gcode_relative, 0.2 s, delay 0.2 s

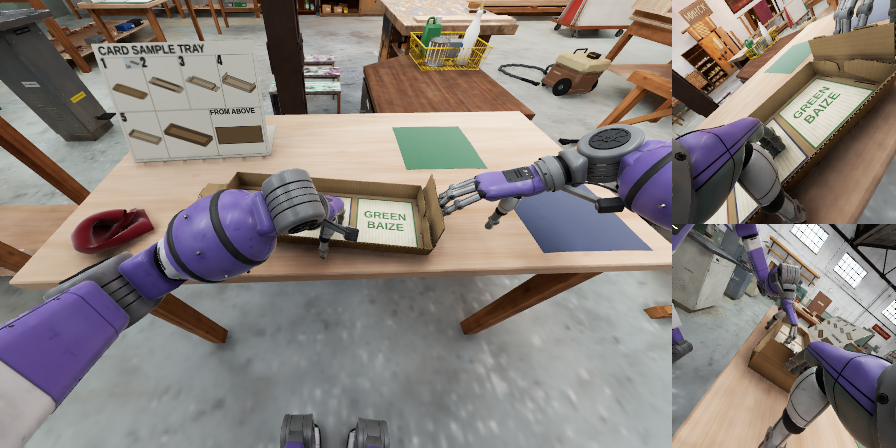R 496 -267 898, 2 25 -97, 8 96 26, 96, tips 15 -13 123, 21 106 124, 4 106 126, -13 107 122. L 463 27 859, -4 1 -100, -96 27 4, 80, tips 15 1 124, 21 -94 125, 4 -93 125, -13 -95 122. Base. Camera 171 3 1273, 62 3 -78, 4 -100 0

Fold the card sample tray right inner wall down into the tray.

T1 G91 G1 X0.2 Y1.5 Z0.7
T2 M100 (middle) -0.2 -1.7 0.7
